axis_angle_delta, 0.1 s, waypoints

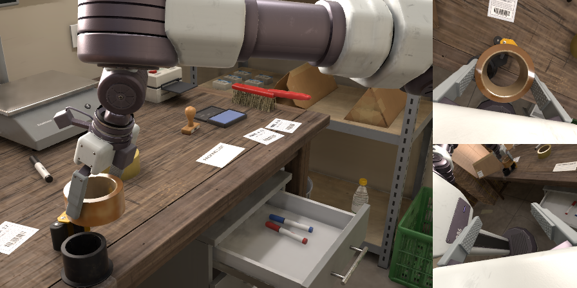R 328 -79 612, -16 86 -48, 96 3 -28, 104. L 316 646 389, 20 30 -93, 82 -57 0, 101. Camera -442 565 827, 89 -16 -42, -18 -98 0

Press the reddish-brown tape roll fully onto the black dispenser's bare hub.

right position: 0.0 0.0 0.0; rotation: 0.37 -0.91 -0.17 0.1
left position: -2.6 1.0 -0.3; rotation: -0.04 0.03 1.00 1.7; gripper: 8.5
